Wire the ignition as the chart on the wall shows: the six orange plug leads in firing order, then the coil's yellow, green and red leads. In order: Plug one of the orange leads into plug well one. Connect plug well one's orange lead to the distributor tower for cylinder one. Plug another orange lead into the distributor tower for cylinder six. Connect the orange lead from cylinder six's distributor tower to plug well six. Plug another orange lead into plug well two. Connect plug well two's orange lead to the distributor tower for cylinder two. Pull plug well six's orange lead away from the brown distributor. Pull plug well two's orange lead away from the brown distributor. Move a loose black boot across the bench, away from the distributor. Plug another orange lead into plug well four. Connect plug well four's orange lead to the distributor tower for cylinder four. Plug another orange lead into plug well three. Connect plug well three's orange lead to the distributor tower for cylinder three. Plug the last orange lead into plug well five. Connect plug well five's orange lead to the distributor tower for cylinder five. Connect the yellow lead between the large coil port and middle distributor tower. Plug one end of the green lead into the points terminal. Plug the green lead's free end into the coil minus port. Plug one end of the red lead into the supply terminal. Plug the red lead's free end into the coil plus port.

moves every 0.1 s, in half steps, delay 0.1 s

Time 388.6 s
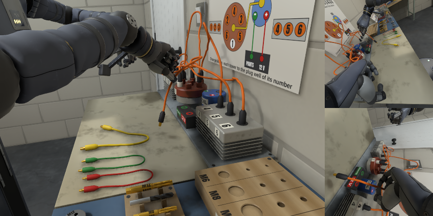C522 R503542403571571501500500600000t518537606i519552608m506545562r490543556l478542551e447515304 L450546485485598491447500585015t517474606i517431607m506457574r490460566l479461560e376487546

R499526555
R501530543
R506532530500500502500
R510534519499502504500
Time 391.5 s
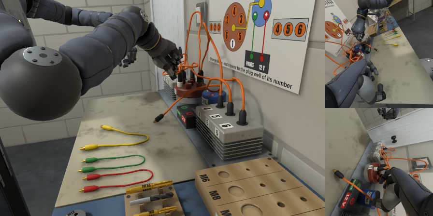C522 R504542414557582497505500600012t518528607i517566608m507543574r490540566l478539560e455517317 L449546485485598491447500585015t517474606i517431607m506457574r490460566l479461560e376487546

hold
hold
hold
R502500500
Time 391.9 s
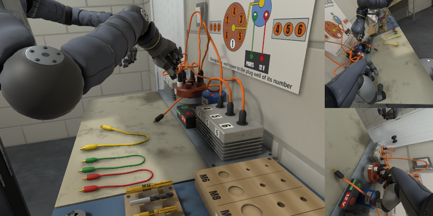C522 R504542414557582496505500600012t518528607i517566608m507543574r490540566l478539560e455517317 L450546485485598491447500585015t517474606i517431607m506457574r490460566l479461560e376487546

hold
hold
hold
R482500457501502515500 L519508459501514496500t500499500
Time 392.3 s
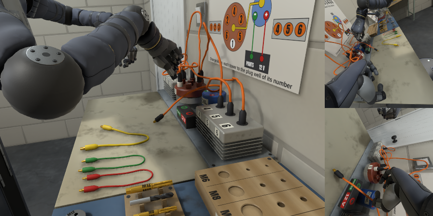C522 R504543415557582497505500600012t518528607i517566608m507543574r490540566l478539560e455517317 L450546485485598491447500585015t517474606i517431607m506457574r490460566l479461560e376487546

R469500416502502529500e472460422 L536518420503528495500t500496499i500504499r500500499l500499499
R467500397503504533500 L546522401504532493500t500498500i500502500r500500501l500499500
R467500397505504536500 L548522400504532493500t500496499i500504499m500500499r500500499l500500499e602540464
R462500400502504537500 L543524403504532493500t500500501i500500501m500500501r500500501l500500501
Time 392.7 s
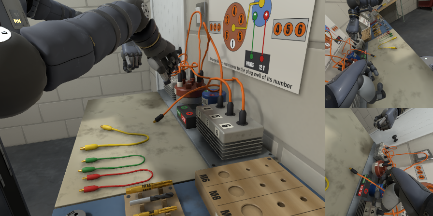C522 R496543395537593497508500600012t518528607i517566608m507543574r490540566l478539560e448509300 L459550466488599496467500595011t517471606i517434607m506457574r490460566l478461559e397496540

R461498404502504537500 L542522407502532490500t500498499i500504499m500500499r500500499l501500500
R461502404503504535500 L542520409500532490500t500502501i500499501m500499501r500500501
R464504400503504535500 L544520407502532490500
R465504396505504536500 L545520403502530492500e585522426
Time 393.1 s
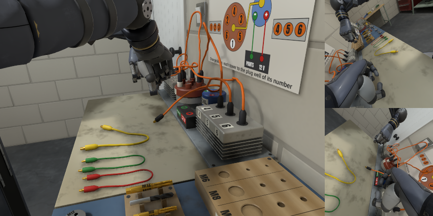C522 R487543374512599498511500599012t518528607i517566608m507543574r490540566l478539560e436498286 L468555446494600499491500600012t517472606i518434608m506456574r490460566l479461559e417504526

R465506396505504536500 L545522405500530492500e580516421
R464508400505504536500 L543522411498532491500
R466506411503504533500 L542526417498530491500
R479502444502502521500 L540534427498526491500
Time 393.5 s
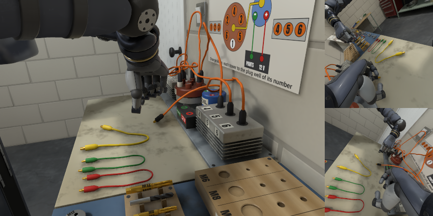C522 R480545355489599502513499599012t518528607i517566608m507543574r490540566l478539560e427490279 L477560429498600500512501599013t517472607i518433608m506456574r490460566l479461559e430507513

L537542440500524492500
R498502500499500504500 L532552458499520494500
L526556475499516496500
L515538489499508496500
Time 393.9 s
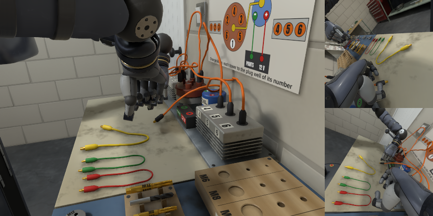C522 R477545351482598502514500599012t518528607i517566608m507543574r490540566l478539560e424487278 L486571416503600499530500595013t517472607i518433608m506456574r490460566l479461559e439513493

R500498500
hold
hold
hold
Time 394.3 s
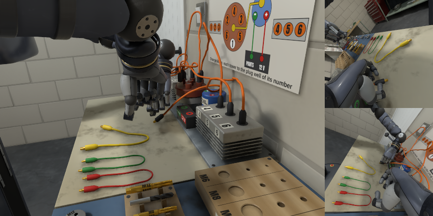C522 R477545351482598502514500599012t518528607i517566608m507543574r490540566l478539560e424487278 L486573416504600499531500595013t517472607i518433608m506456574r490460566l479461559e439514492

hold
R500502500
R500502500
hold
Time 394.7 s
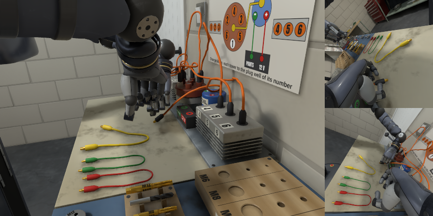C522 R478545351482598502514500599012t518528607i517566608m507543574r490540566l478539560e424487278 L486573416504600499531500595013t517472607i518433608m506456574r490460566l479461559e439514492

hold
L507510497
L513520495
L515522495
L515518497
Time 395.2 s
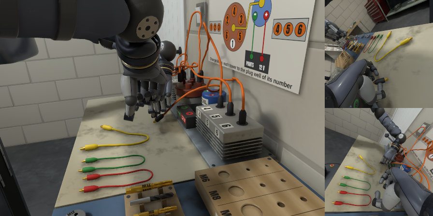C522 R478545351482598502514500599012t518528607i517566608m507543574r490540566l478539560e424487278 L488576415504600499531500595013t517472607i518433608m506456574r490460566l479461559e439515489

L509510498
hold
hold
hold
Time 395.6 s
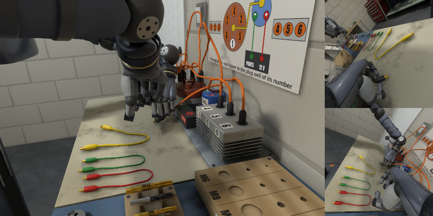C522 R478545351482598502514500599012t518528607i517566608m507543574r490540566l478539560e424487278 L490577415504600499531500595013t517472607i518433608m506456574r490460566l479461559e440515487

hold
hold
L498500500
hold
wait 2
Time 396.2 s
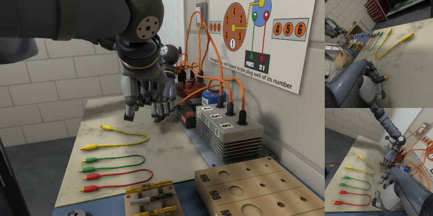C522 R478545351482598502514500599012t518528607i517566608m507543574r490540566l478539560e424487278 L490577415504600499531500595013t517472607i518433608m506456574r490460566l479461559e440515487

Lt500495500i500505500
hold
Li500506500
Li501506500
Lt500499500i501506500
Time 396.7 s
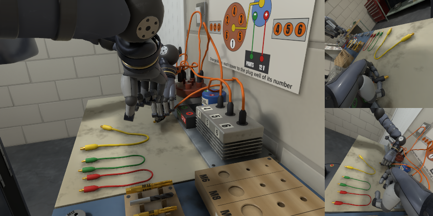C522 R478545351482598502514500599012t518528607i517566608m507543574r490540566l478539560e424487278 L490577415504600499531500595005t517468607i518439608m506456574r490460566l479461559e440515487

Lt500498499i501506499
Lt501498498i501505497r500500499
Lt501488493i502512492m500500497r500500497l500500498
Lt502480488i504519486
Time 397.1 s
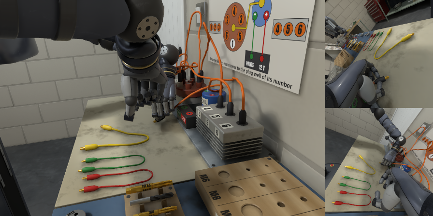C522 R478545351482598502514500599012t518528607i517566608m507543574r490540566l478539560e424487278 L490577415504600499531500595004t518468607i519442609m506456574r490460566l479461559e440515487

Lt502478486i505521484m500500497r500500497l500500497
Lt503476484i505523483m500500497r500500497
Lt502479487i504520486m500500497r500500497l501499498
Lt502484490i503516490m500500497r500500497l501499498
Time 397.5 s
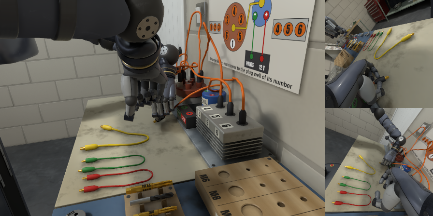C522 R478545351482598502514500599012t518528607i517566608m507543574r490540566l478539560e424487278 L490577415504600499531500595004t518468607i519442609m506456570r490460562l479460556e440515487

Lt501488493i502512493m500500497r500500497l500499498
Lm500500497l500500498
L500496500m500500497r500499497l500500498
L500492500
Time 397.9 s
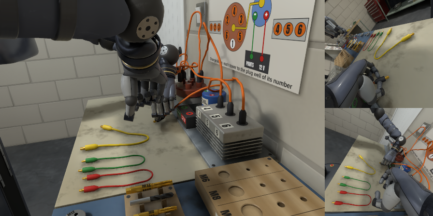C522 R478545351482598502514500599012t518528607i517566608m507543574r490540566l478539560e424487278 L490577415504600499531500595004t518468607i519442609m506456566r490460559l479460553e440515487

L502484502498498498500m500499498l500499498
L503476503499494496500e500486520
L507464506498488491500m500499498r499499499e495482534
L509454508495478485500e490482549
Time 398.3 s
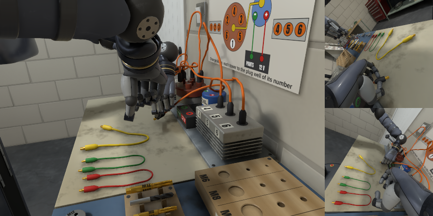C522 R478545351482598502514500599012t518528607i517566608m507543574r490540566l478539560e424487278 L490574415506600498529500596004t518468607i519442609m506455564r490459557l478459551e440514490

L512446511496468479500e483480560
L516440514498462473500r500498499
L518436512498460471500
L518436512500458471500
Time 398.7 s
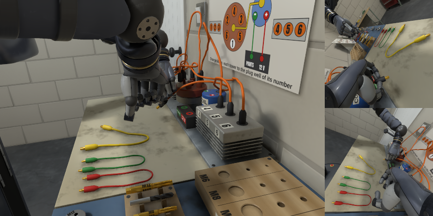C522 R478545351482598502514500599012t518528607i517566608m507543574r490540566l478539560e424487278 L494561418524597500503499600004t518468607i519442609m506455562r490457556l478458551e436508504

L518438510502456472500t502487492i502514492
L519440508504456472500t502486491i502515491
L521440507508456473500
L521440507510454473500t502484491
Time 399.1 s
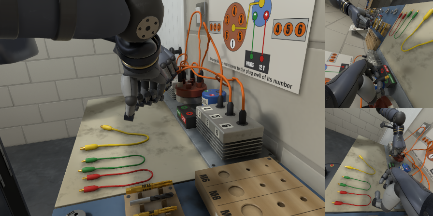C522 R478545351482598502514500599012t518528607i517566608m507543574r490540566l478539560e424487278 L499547420542590513471500596004t518467607i518442609m506455562r490457556l478458551e436505507

L522442505511452476500t502482489i504518488
L523442505513452476500t502480487i504520486
L527444506517452479500t503478486i505521485
L531450507519454479500t503476484i505523483
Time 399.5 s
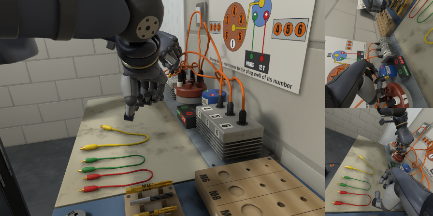C522 R478545351482598502514500599012t518528607i517566608m507543574r490540566l478539560e424487278 L504534422549579536440500580004t518467607i519442609m506455562r490457556l478458551e441503498

L541462507523454480500
L551474509525456481500
L560486509526458483500
L563500509526462485500
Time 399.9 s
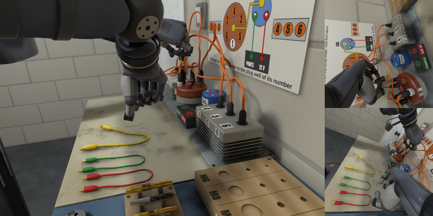C522 R478545351482598502514500599012t518528607i517566608m507543574r490540566l478539560e424487278 L512526425544567560419500559004t518467608i518442609m506455562r490457556l478458551e447500486

L559514511523468489500
L549528510518476492500
L535538509513486495500
L521548507509492498500t503475483i506524482e498508471
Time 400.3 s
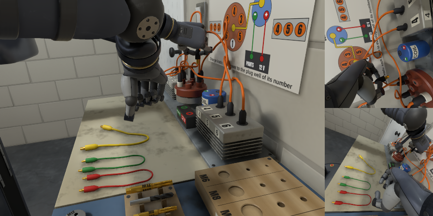C522 R478545351482598502514500599012t518528607i517566608m507543574r490540566l478539560e424487278 L525529427532551580407500537004t518467608i518442609m506455562r490457556l478459551e450500468

L511554504e496514481
L504556501
L500546500
L500522500
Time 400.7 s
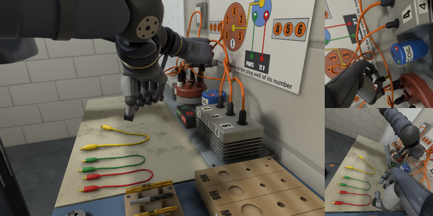C522 R478545351482598502514500599012t518528607i517566608m507543574r490540566l478539560e424487278 L527540428530549582406500534004t518468608i518443609m506455562r490457556l478459551e449503465

hold
hold
hold
L488502499
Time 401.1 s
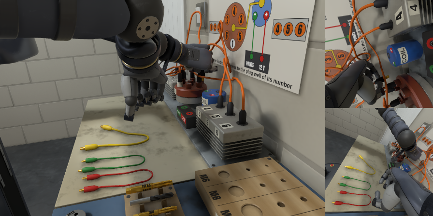C522 R478545351482598502514500599012t518528607i517566608m507543574r490540566l478539560e424487278 L527542428530549582406500535004t518468608i518443609m506455562r490457556l478459551e449504465

L475506501
L472506504
L474504507
L475502511
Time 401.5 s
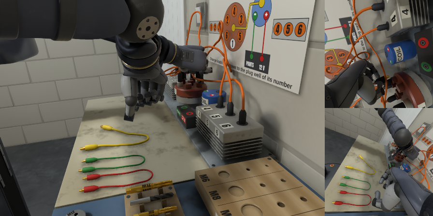C522 R478545351482598502514500599012t518528607i517566608m507543574r490540566l478539560e424487278 L522543429530549582406500535004t518468608i518443609m506455562r490457556l478459551e448505467

L479502514
L482500517
L483500515
L484500517
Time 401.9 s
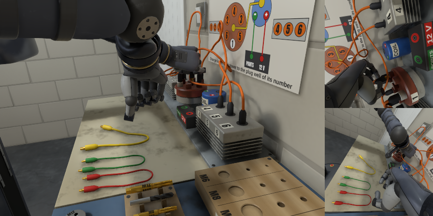C522 R478545351482598502514500599012t518528607i517566608m507543574r490540566l478539560e424487278 L517543432530549582406500535004t518468608i518443609m506455562r490457556l478458551e447507473

L486500517
L491500512
hold
hold
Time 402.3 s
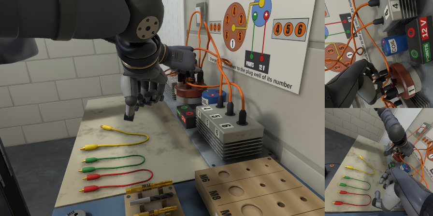C522 R478545351482598502514500599012t518528607i517566608m507543574r490540566l478539560e424487278 L516543434530549582406500535004t518468608i518443609m506455562r490457556l478458551e447507476

hold
hold
hold
L502492502
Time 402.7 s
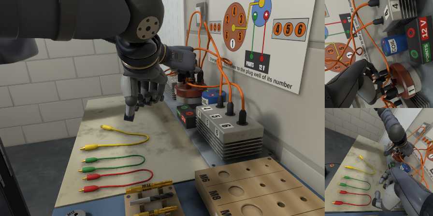C522 R478545351482598502514500599012t518528607i517566608m507543574r490540566l478539560e424487278 L516543434530549582406500535004t518468608i518443609m506455562r490457556l478458551e447507476

L505484503
L505480503
L504478501
L504476501
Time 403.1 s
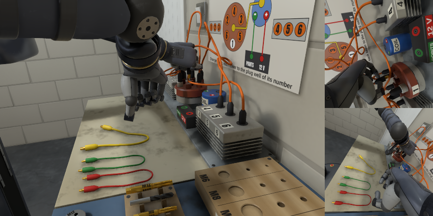C522 R478545351482598502514500599012t518528607i517566608m507543574r490540566l478539560e424487278 L517539434530549582406500535004t518468608i518443609m506455562r490457556l478458551e447505476

L502476500
L502486500e503488503
Le504490501
L500498500
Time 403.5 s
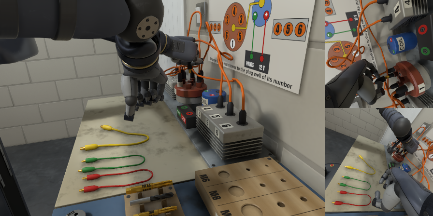C522 R478545351482598502514500599012t518528607i517566608m507543574r490540566l478539560e424487278 L517536434530549582406500535004t518468608i518443609m506455562r490457556l478458551e448503476

hold
L498500500
L496510501505500497500
L494522501509500496500
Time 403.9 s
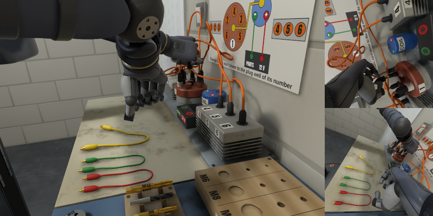C522 R478545351482598502514500599012t518528607i517566608m507543574r490540566l478539560e424487278 L517537434531547583406500535004t518468608i518443609m506455562r490457556l478458551e448503476

L494526501511500496500
L494524499509500496500
L496522499
L498520502
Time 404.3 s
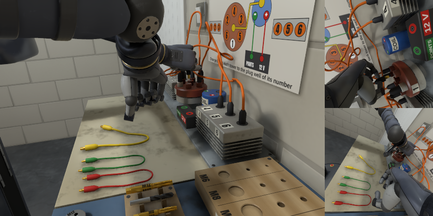C522 R478545351482598502514500599012t518528607i517566608m507543574r490540566l478539560e424487278 L516542434532541585406500535004t518468608i518443609m506455562r490457556l478458551e447506474

L500512502500500500500
hold
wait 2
L498502500
L498506498
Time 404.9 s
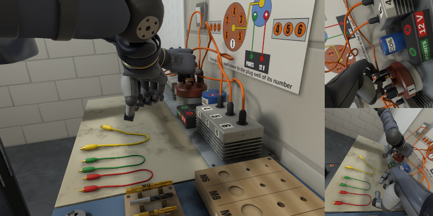C522 R478545351482598502514500599012t518528607i517566608m507543574r490540566l478539560e424487278 L516543434532541585406500535004t518468608i518443609m506455562r490457556l478458551e447507474

L498508498
L498508500
L498510500
L500512500
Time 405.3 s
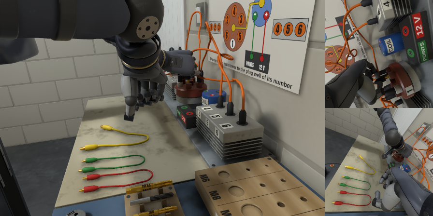C522 R478545351482598502514500599012t518528607i517566608m507543574r490540566l478539560e424487278 L515545434532541585406500535004t518468608i518443609m506455562r490457556l478458551e447508473

hold
hold
hold
L502508500
